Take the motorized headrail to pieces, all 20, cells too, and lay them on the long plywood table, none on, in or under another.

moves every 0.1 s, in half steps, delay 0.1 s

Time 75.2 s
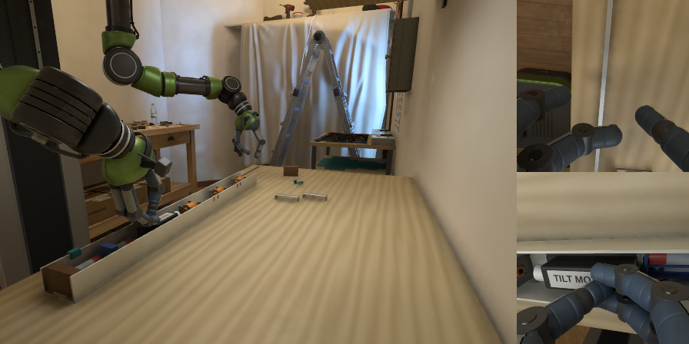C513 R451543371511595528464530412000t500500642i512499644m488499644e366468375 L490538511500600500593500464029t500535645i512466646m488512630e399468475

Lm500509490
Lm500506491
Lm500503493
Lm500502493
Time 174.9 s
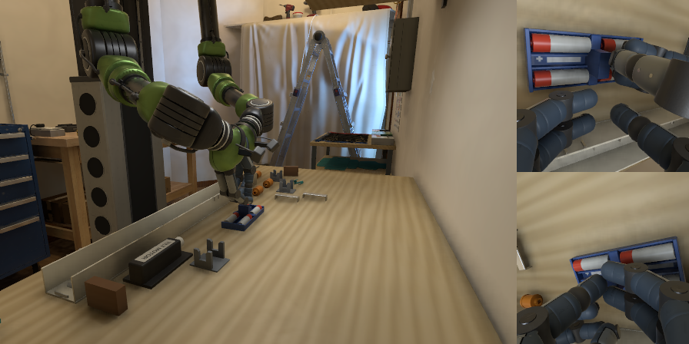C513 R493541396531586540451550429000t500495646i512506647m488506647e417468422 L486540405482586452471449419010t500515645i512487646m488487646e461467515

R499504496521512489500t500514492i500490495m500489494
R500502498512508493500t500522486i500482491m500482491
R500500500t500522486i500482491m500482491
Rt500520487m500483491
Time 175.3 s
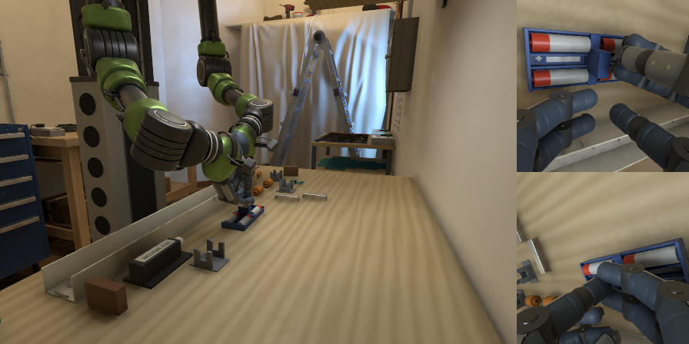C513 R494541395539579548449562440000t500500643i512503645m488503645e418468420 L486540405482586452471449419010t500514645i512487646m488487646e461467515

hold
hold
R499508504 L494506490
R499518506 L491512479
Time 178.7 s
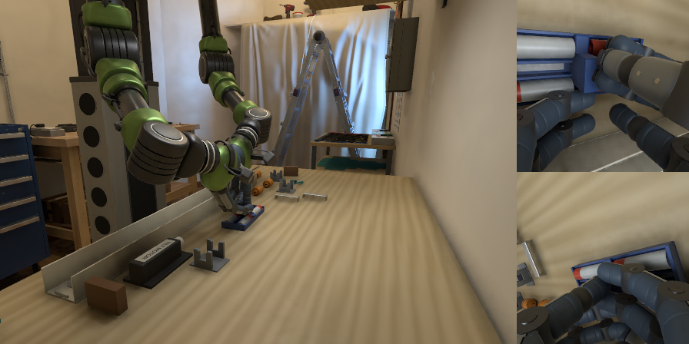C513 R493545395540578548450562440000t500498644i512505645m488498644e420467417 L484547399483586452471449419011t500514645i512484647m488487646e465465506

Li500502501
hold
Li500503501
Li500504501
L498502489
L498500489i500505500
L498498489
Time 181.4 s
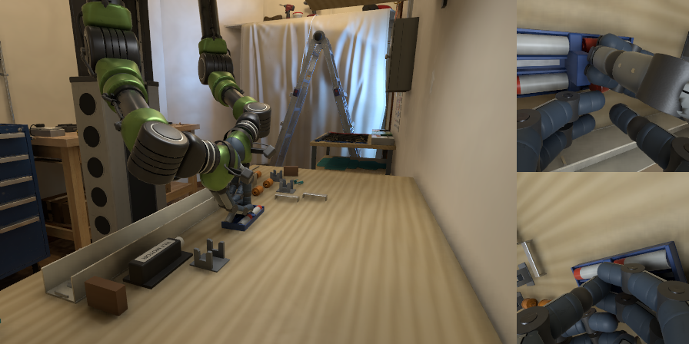C513 R493545395540578548450562440000t500497644i512505645m488498644e420468417 L484543400482586452470449419006t500514645i512495644m488487646e464466509

R501514504 L508494518i500503500
R501504504 L512492528i500499501
R500494500 L514488534i500492502
R498484493 L514486536i500490502
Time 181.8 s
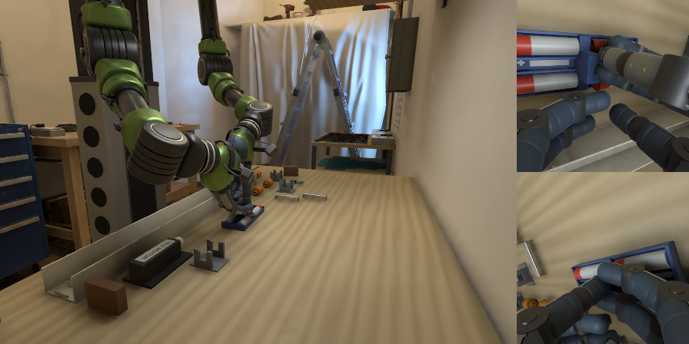C513 R493544395539578548449562440000t500498644i512505645m488500645e420468418 L486542404482586452470449419007t500514645i512493645m488487646e462466512

R493478486t500502499m500503501 L508488525i500492502
R490474481i500498500 L503494515
Rt500501499i500497499
Rt500503498i500496498m500497498
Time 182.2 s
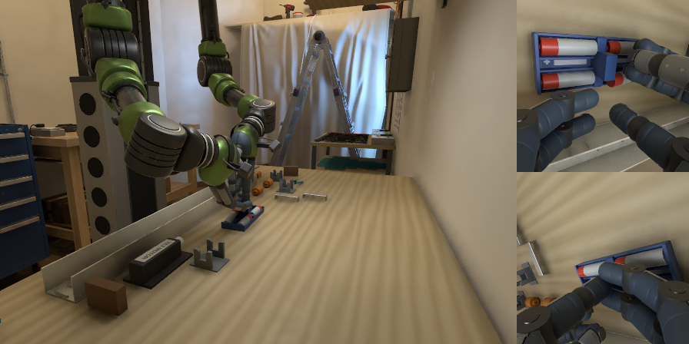C513 R492541392539579547449562440000t500499644i512505646m488503646e419468419 L487541406482586452470449419010t500514645i512488647m488487646e461467515

R498496500t500504498i500495498m500496498
Rt500506497i500494498m500495498
Rt500507496i500494497m500494497
Ri500493497
Rt500507496m500494497
Rt500508496i500492497m500493497
Rt500509495i500492496m500492496 L497500505
Rt500510495i500491496
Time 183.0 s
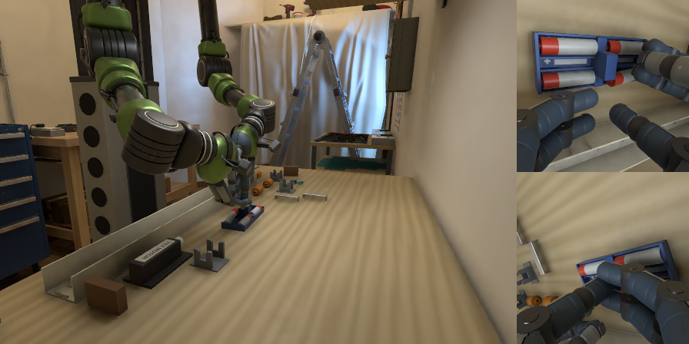C513 R492541392539579547449562440000t500500643i512504646m488502645e419468419 L487541406482586452470449419010t500514645i512488647m488487646e461467515

Rt500511494i500491495m500491495
Ri500490495 L497498503
Rt500512493m500490495
Ri500489495m500490495
Rt500513493m500489495
R498500501500504502500t500510494i500491495m500492495 L504500499496500501500t500495500i500505500m500505500
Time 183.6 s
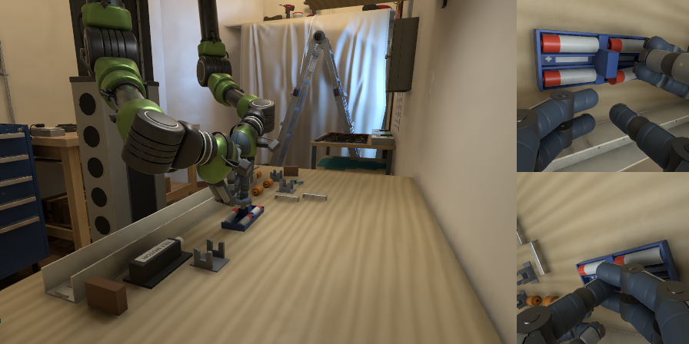C513 R492541392539579547449562440000t500500643i512504645m488502645e419468419 L486541407482586452470449419010t500514645i512488647m488487646e461467515

R496498499499510504500t500498499i500500499m500501499 L518500494491500502500
R495498495498518510500t500485502i500511501m500512501 L530502485486500505500i500505500
R494496492498526516500t500481503i500514502m500515502 L539504474482500508500t500495500i500505500m500505500
R492498490497534522500m500514502 L534510469482498508500t500497500i500502500m500502500
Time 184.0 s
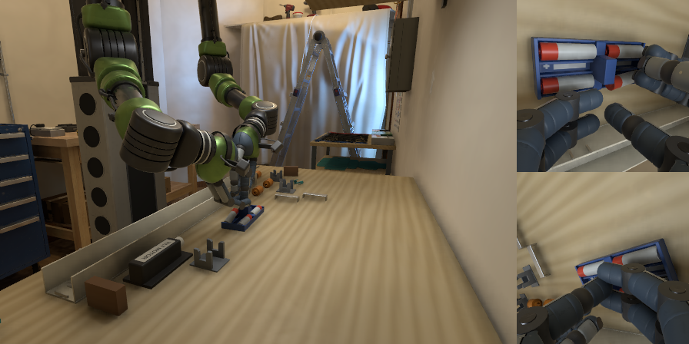C513 R492541391540580544444560443000t500494643i512508645m488507645e417468422 L489541405480583448471444422000t500509645i512492647m488492646e464466512

R493496488498538524500i500507501 L522518470t500494497i500505498m500505498
R493496488498540524500 L507524479t500485492i500512494m500512494
R491496487498542524500 L498526491498500500500t500478487i500518491m500518491
R490496489496542524500 L496522499t500479487i500518490m500518491
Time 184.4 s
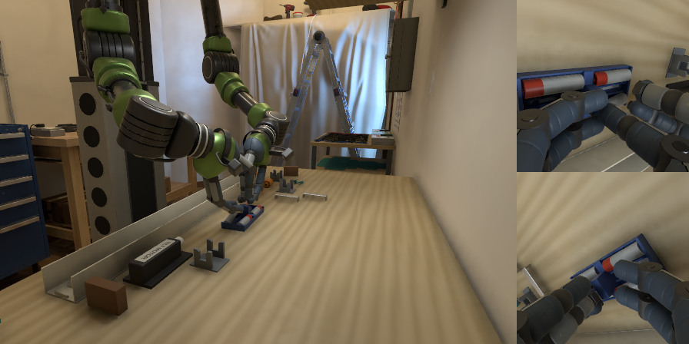C513 R491540388536587535423549458019t500481645i512518647m488517646e413468428 L493544400478579442473438426000t500502643i512498644m488498644e469464505

R490498491496542526500 L497516503i500516492m500515492
R491500496498540526500 Li500514493m500513493
R493500496498540526500 Li500513493
R492502498498540524500
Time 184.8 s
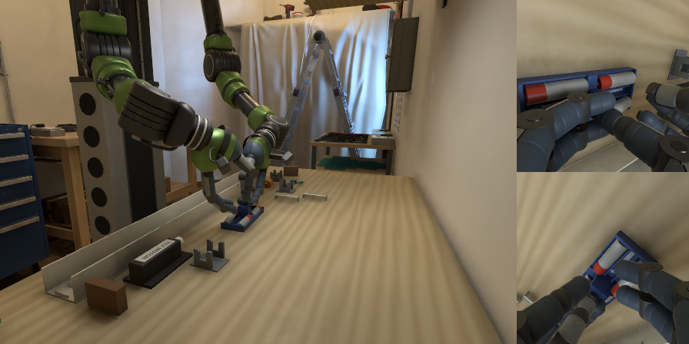C513 R489541387531591527411537474020t500481645i512518647m488518646e408467434 L493545400478578442473438426000t500502642i512501643m488501643e470464504

R491502502496540524500
R488504505496540524500 Lt500484491i500511495m500510495
R489504510496542524500 Lt500487493i500508496m500507497
R489504510498542524500 Lt500491496i500505498m500504499
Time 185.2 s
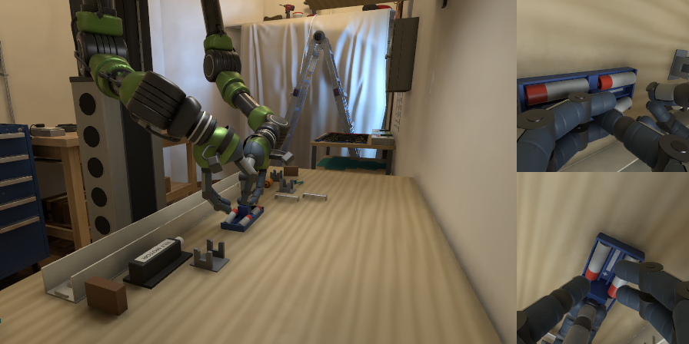C513 R488541387522596519403524495020t500481645i512518647m488518646e403466437 L493545400478578442473438426000t500502642i512501643m488501643e469464504

R489504512498542526500 Lt500492497i500503499m500503499
R489504512496540524500 Lt500491496
R489506512496540524500 Lt500489495i500505498m500504498
R491506510497534522500 Lt500488494m500505498
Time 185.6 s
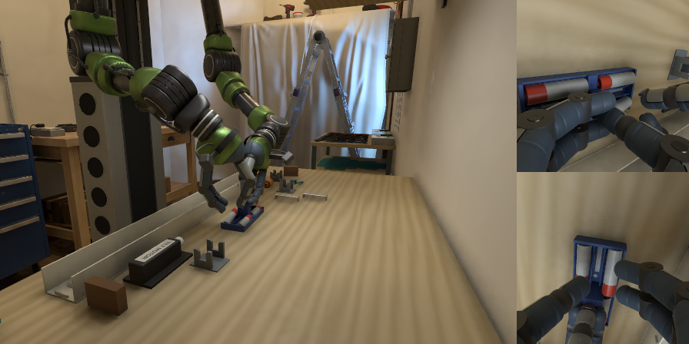C513 R485542389512598514402510518020t500481645i512518647m488518646e398465438 L493545400478578442473438426000t500504643i512501644m488501643e469464504

R494504509498528518500 Li500506497
R497500505499520512500 Lt500487493m500506497
Lt500486493i500507497
Lt500486492i500508496m500507496
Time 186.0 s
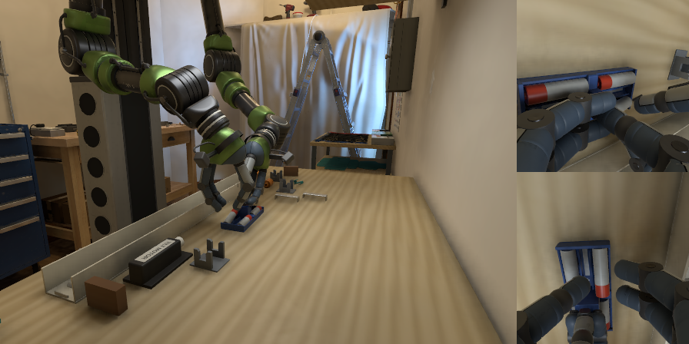C513 R484543390505599511405501533020t500481645i512518647m488518646e397465436 L493545400478578442473438426000t500503643i512501643m488501643e469464504

Lt500485492m500508496
Lt500484491i500509495
Lm500509496
Lt500483491i500510495
Lt500485492i500508496m500508496
R500502500 Lt500489495i500505498m500505498
R500502498 Lt500493497i500502499m500502499
Lt500496499i500500501m500499501
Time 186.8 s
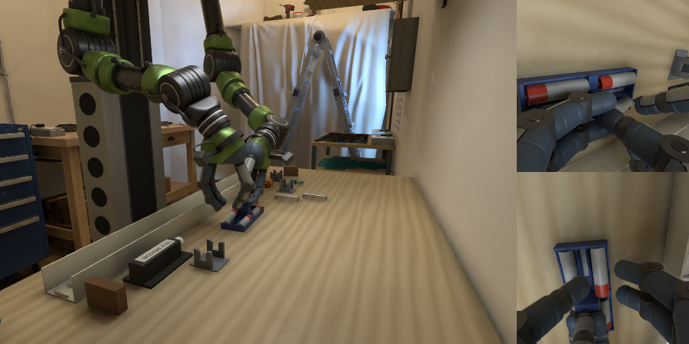C513 R484543390504599512406500534020t500481645i512518647m488518646e397465436 L493545400478578442473438426000t500503643i512502643m488501643e469464504

Lt500494498
Lt500493497i500501500m500501500
Lt500492496i500502499m500502499
Lt500491496i500503499
R500500502 Lt500490496m500503499
R504508509 Lt500489495i500504498
R506516516 Lm500504499
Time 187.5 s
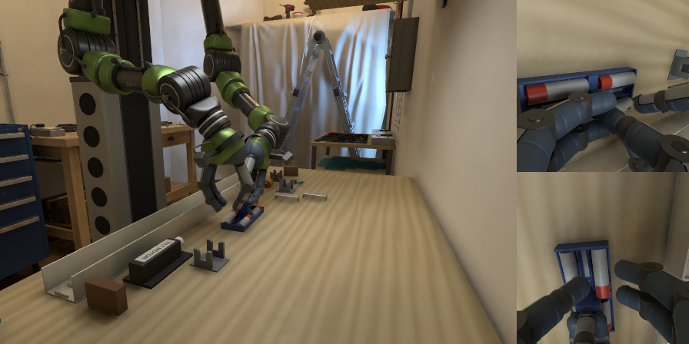C513 R485543390504599512406500534020t500481645i512518647m488518646e397465436 L493545400478578442473438426000t500504644i512501644m488501643e469464504

R508524516 Lt500488494i500505498m500505498
R505528512 Li500506497
R502528509 Lt500487493m500506497
R501524504 Lt500486493i500507497
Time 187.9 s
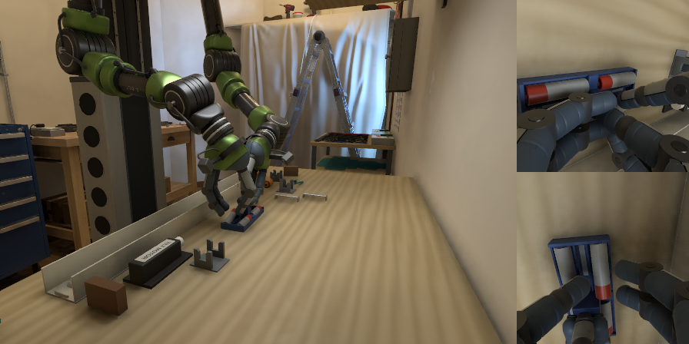C513 R486547393504599511406500534020t500481645i512518647m488518646e397465435 L493545400478578442473438426000t500503643i512502643m488501643e469464504

R500516502 Lt500485492i500507496m500507496
Lt500489494i500505498m500504498
Lt500493497i500502500m500501500
Lt500497499i500499501m500498501
Lt500498500i500498502m500497502
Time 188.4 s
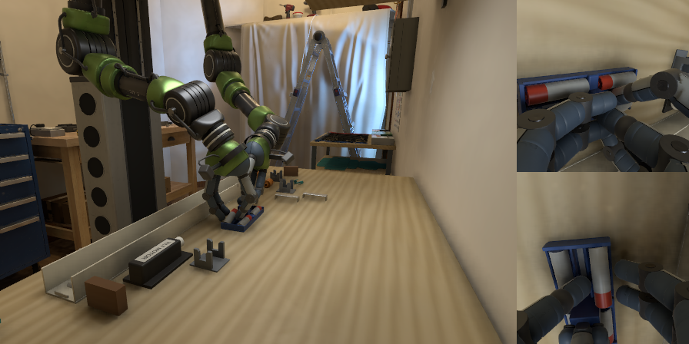C513 R486549393504599511406500534019t500482645i512518647m488518646e397465434 L493545400479578442473438426000t500505644i512501644m488501643e469464504

Lt500496499i500498501m500498501
Rt500504500i500494499m500496500 Lt500495498i500499500m500499501
Lt500494497i500499500
Rt500504500i500494500m500496500 Lt500493497i500501500m500500501
Rt500499500i500496500m500495500 Lt500492497i500501500m500501500
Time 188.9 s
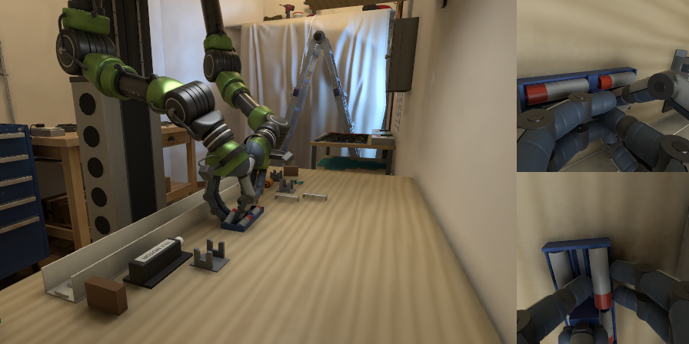C513 R486550393504599512406500534013t500484645i512513647m488514646e397465434 L493545400478578442473438426000t500504644i512501643m488501643e469464504

Ri500501500 Lt500492497i500502500
Rm500498500 Lt500491496i500502499m500502499
R500498500t500506498i500496499m500498499 Lt500490496i500503499
R500494500t500511496i500491497m500494497 Lt500489495i500504498m500503499
R500488500t500514495i500489496m500491496
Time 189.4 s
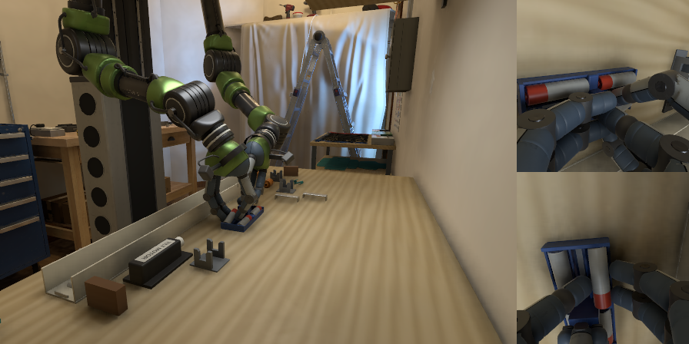C513 R486549393504599512406500534011t500484645i512513647m488513647e397465434 L493545400478578442473438426000t500504644i512502644m488501643e469464504

R500480500m500490496 Lt500493497i500501500m500501500
R500470500 Lt500497499i500498501m500497501
R500462500t500511496i500490496
R498464500
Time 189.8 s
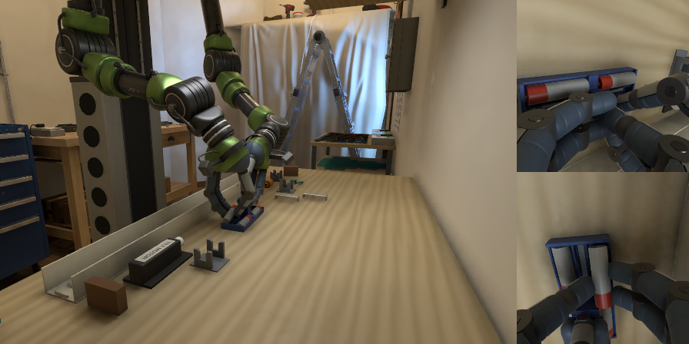C513 R486545393504599512406500534009t500486645i512512646m488512646e396465435 L493545400478578442473438426000t500504644i512501644m488501643e469464504

R500474500 Lt500496498i500499501m500498501
Lt500495498m500499501
R500496500 Lt500494498i500500501m500500501
Lt500493497i500501500
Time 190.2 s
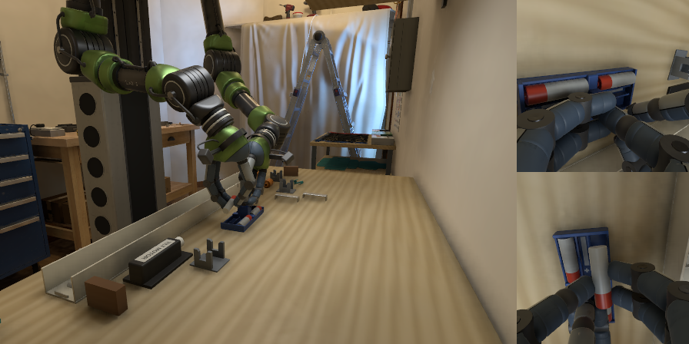C513 R486542393504599511406500534009t500486645i512512646m488512646e395464435 L493545400478578442473438426000t500504644i512502644m488501643e469464504

Lt500492497m500501500
R499500498 Lt500491496i500502499
R496500485496498501500 Lm500502499
R492498467491494502500 Lt500491495
R484498440482488506500 Lt500495498i500499501m500499501
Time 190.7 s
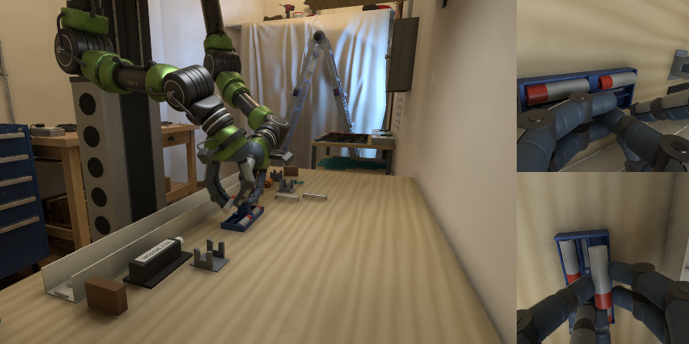C513 R485542390503600509405500532009t500486645i512512646m488512646e396465436 L493545400478578442473438426000t500504644i512502643m488501643e469464504

R479498419478482507500 Lt500497500i500497502m500497502
R476512414475482508500
R478528421478484507500 Lt500496498i500498501m500498501
R484542447484488506500 Lt500494498i500500501m500499501
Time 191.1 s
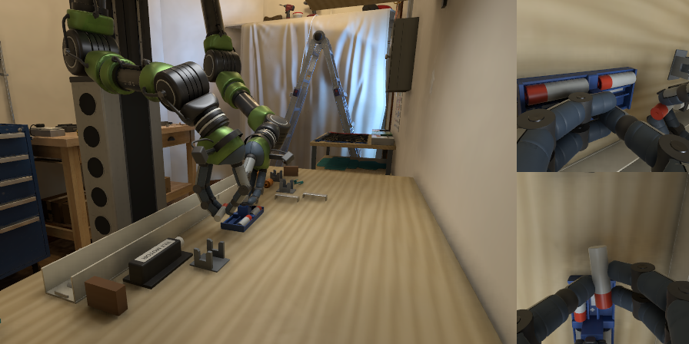C513 R482544378499600498403500524009t500486645i512512646m488512646e400465436 L493545400478578442473438426000t500505645i512501644m488501643e469464504

R493546469 Lt500494497
R497542489 Lt500493497i500501500m500501500
R499532498 Lt500492496
R498518500 Lt500491496i500502499m500501500
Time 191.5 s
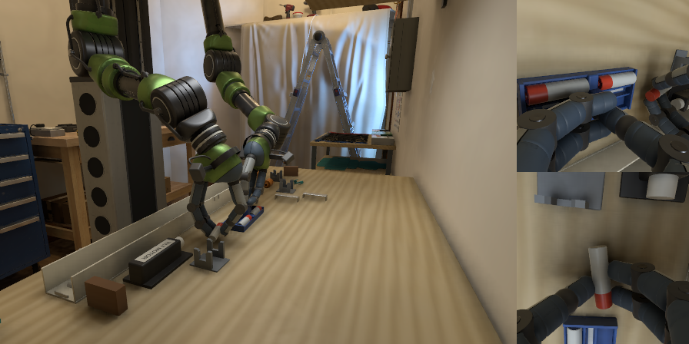C513 R481551374498600494402499521009t500486645i512512646m488512646e403466434 L493545400478578442473438426000t500504644i512502644m488501643e469464504

Lt500495498i500499501m500498501
Lt500497499i500498501
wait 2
R500502500t500505498i500495498m500495498 Lt500495498i500499501
R500504500t500501500i500499500m500500501
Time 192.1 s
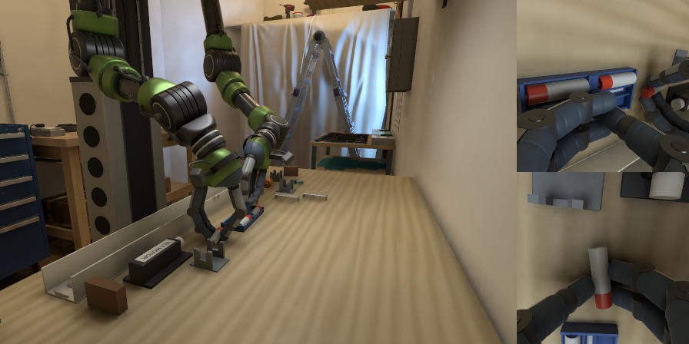C513 R481551374498600494402499521009t500486645i512512646m488512646e403466434 L493545400478578442473438426000t500505644i512502644m488501643e469464504

Rt500499500i500502500m500502500 Lt500496499i500498502
Rt500498500i500503500m500503500 Lt500495498i500498501
Rt500497500i500504500m500505500 Lt500494498i500499501m500499501
R498502500t500492500i500508500m500509501 Lt500493497
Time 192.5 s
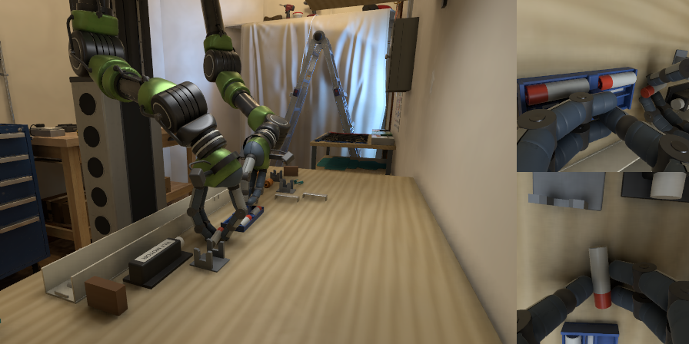C513 R481551374498600494402499521013t500484645i512514647m488513646e404466434 L493545400479578442473438426000t500505645i512502644m488501643e469464504

R498488501t500490501m500511501 Lt500496498i500498501m500498501
R498474501t500490501m500511501
R500460500t500497500m500507500
R500456500t500501500m500501500 Lt500495498
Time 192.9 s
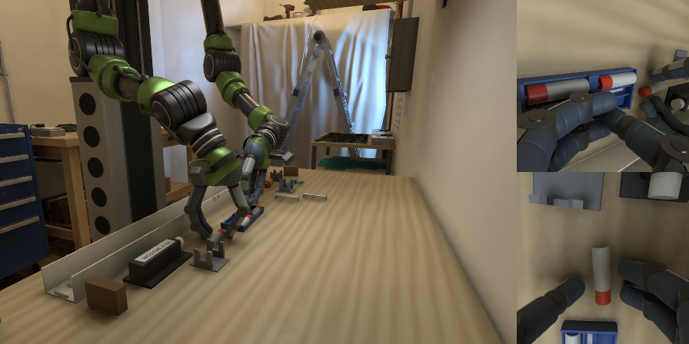C513 R481548374498600494402499521032t500474645i512521647m488524647e403466435 L493545400478578442473438426000t500505644i512502643m488501643e469464504

R500466500m500498500 Lt500494498i500499501m500499501
Rt500502500m500497500 Li500500501
R500492500 Lt500493497m500500501
Lt500496499i500498502m500497502
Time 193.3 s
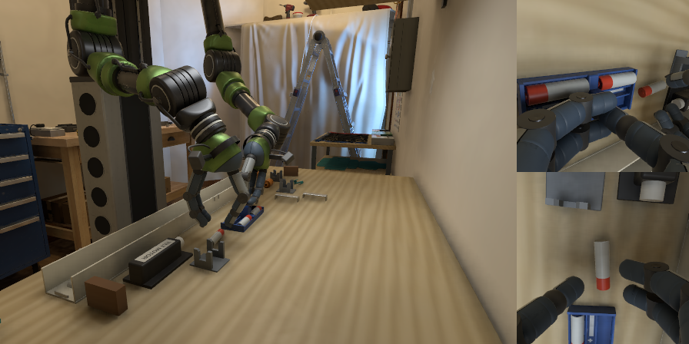C513 R481544374498600494402499521029t500476645i512522647m488522646e402466435 L493545400478578442473438426000t500505644i512502644m488502643e469464504

Li500498501
hold
R498498500502498499500t500505500i500495500m500495500 L496504501502500499500t500497498i500497501
R498494500503492495500 L496494501506500499500t500502499i500492502m500492502
R498488501505482489500i500495500 L501484504509500496500t500507501i500487503m500487503
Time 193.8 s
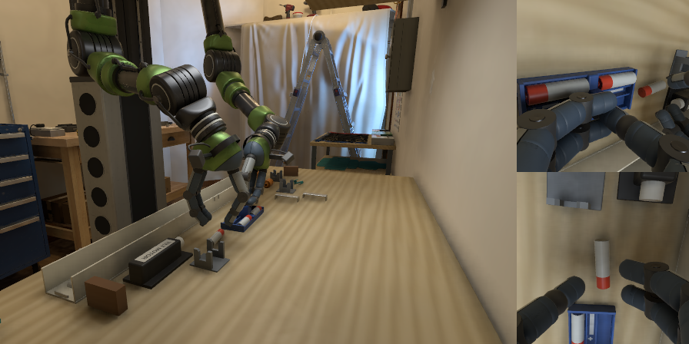C513 R481544374499600495402500519022t500480645i512519647m488519646e402466436 L493545400479579442473439426000t500505644i512501644m488500644e469464505

R497484503506474483500t500505500i500495500m500495500 L512474509514500495500t500509502i500486503m500487503
R498480508509466480500t500505500i500495500m500495500 L525470506516500494500
R499480512510462476500i500495500 L534476496516500494500m500495501
R503482515510460474500t500505500i500495500m500495500 L531486489512500495500t500502500i500498500
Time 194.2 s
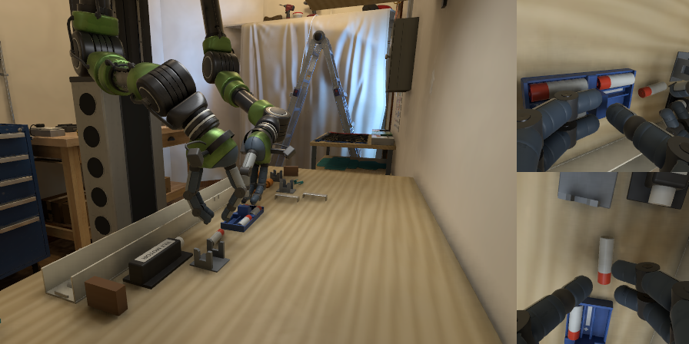C513 R481541375509600500400509503011t500485645i512513647m488514646e403465438 L496541400481584449471446421009t500513646i512488647m488488647e468465506

R504486515510460474500t500505500i500495500m500495500 L521494489507500498500
R506490518510460474500t500505500i500495500m500495500
R505494522512460476500t500505500i500495500m500495500
R506496526512460476500t500505500i500495500m500495500
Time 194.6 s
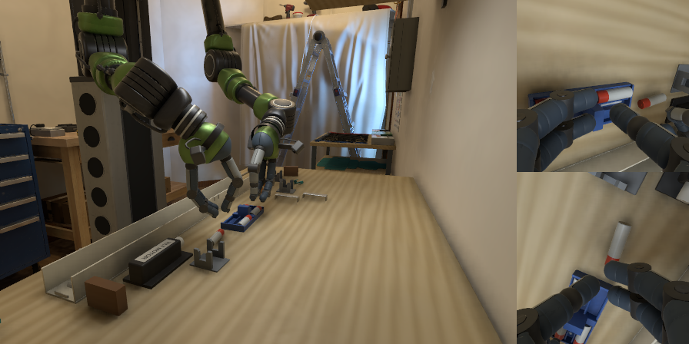C513 R482539378522597509405524482000t500491645i512508647m488509647e406466438 L499541399482586452471448420010t500514646i512487647m488487647e470464504

R506496528512460476500t500501500i500499500m500499500
R506496528510460474500t500507497i500494498m500495498
R507498529510460474500t500515492i500487494m500488494
R508498527510460474500t500522487i500481490m500482491
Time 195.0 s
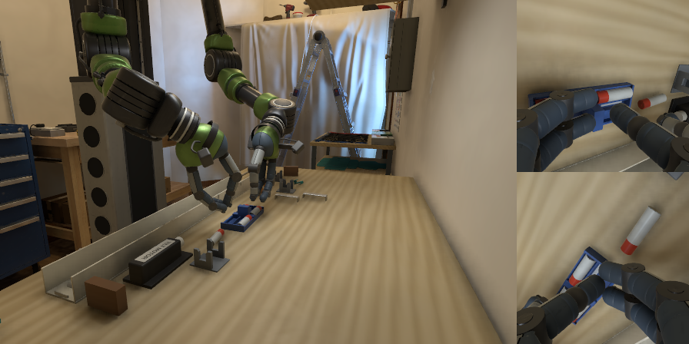C513 R483539382531593520414536465000t500495644i512504646m488505646e410467435 L499540399482586452471448420010t500514646i512487647m488487647e470464504

R508498527512460476500t500521487i500481490m500482491
R506498526512460476500i500483490
R506498528512458476500
R507500529512460476500
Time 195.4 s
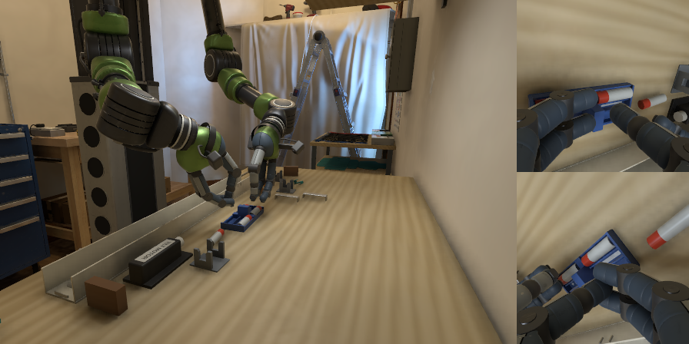C513 R485539386538586533429550450000t500499642i512501645m488502645e413468429 L499541399482586452471448420010t500514646i512487647m488487647e470464504

R509502531510462476500i500484491
R512508536509470482500
R514514543
R513516540
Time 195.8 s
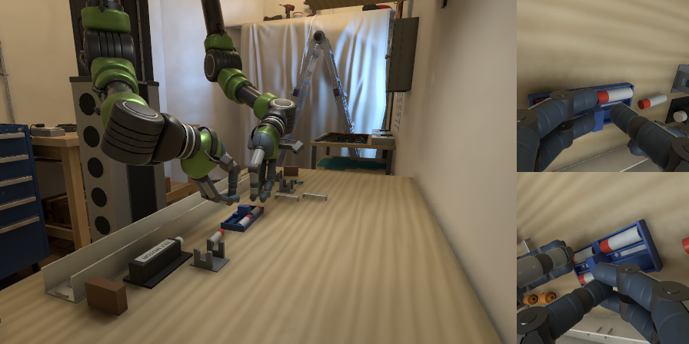C513 R487539392540579546447561441000t500499642i512501645m488502645e416468423 L499541399482586452471448420010t500514646i512487647m488487647e470464504

R507512529500496498500
hold
hold
hold
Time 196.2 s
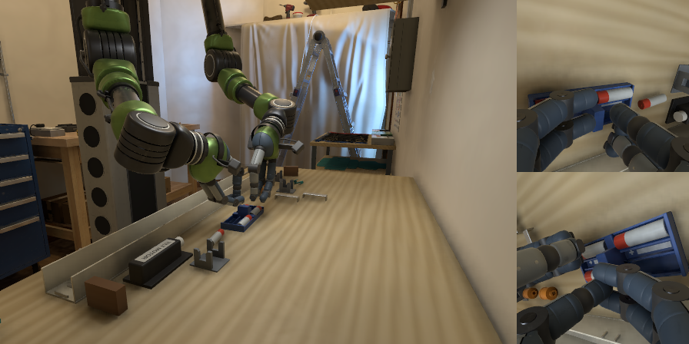C513 R488541396540579547450562440000t500499642i512501645m488502645e416468423 L499540399482586452471448420010t500514646i512487647m488487647e470464504

hold
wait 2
R499496504
hold
hold
